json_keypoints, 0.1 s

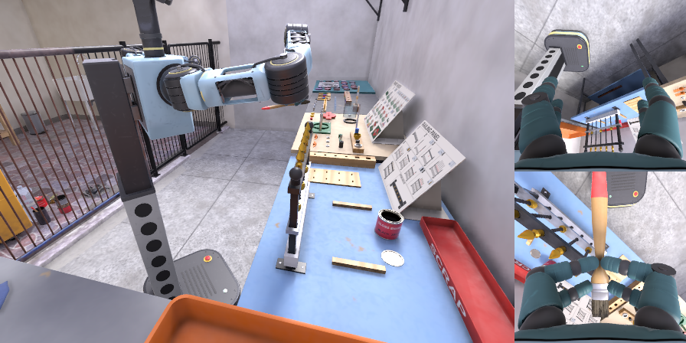R 422 -226 401, -9 -1 -100, 6 100 -2, 1, tips 19 -9 108, 19 8 108, -19 16 107, -19 -18 108. L 340 439 304, 1 -38 -93, 100 3 0, 112, tips 18 66 131, 19 -66 131, -19 -66 131, -19 66 131. Base. Camera -113 -924 618, 44 77 -47, 86 -51 -3
{"right": {"points": [433.7, -224.9, 520.3, 421.8, -236.4, 401.0, 423.1, -215.5, 400.7], "thumb": [18.5, -8.9, 108.1], "index": [18.6, 8.2, 107.6], "middle": [-18.6, 16.4, 107.5], "ring": [-18.6, -17.9, 108.2]}, "left": {"points": [339.1, 484.3, 414.8, 406.0, 440.8, 303.5, 274.4, 436.7, 303.9], "thumb": [18.4, 66.1, 131.4], "index": [18.6, -66.3, 131.1], "middle": [-18.6, -66.0, 131.0], "ring": [-18.6, 66.2, 130.9]}, "base": [0.0, 0.0, 0.000]}

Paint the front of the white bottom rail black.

{"right": {"points": [417.1, -170.3, 490.1, 404.5, -179.6, 370.7, 405.8, -159.6, 370.7], "thumb": [18.5, 0.2, 100.4], "index": [18.6, -6.3, 92.4], "middle": [-18.6, -1.0, 92.3], "ring": [-18.6, -0.3, 95.4]}, "left": {"points": [339.2, 484.7, 414.5, 406.2, 441.2, 303.3, 274.6, 437.0, 303.6], "index": [18.6, -66.0, 130.8], "middle": [-18.6, -65.9, 131.1], "ring": [-18.6, 66.1, 131.0]}}
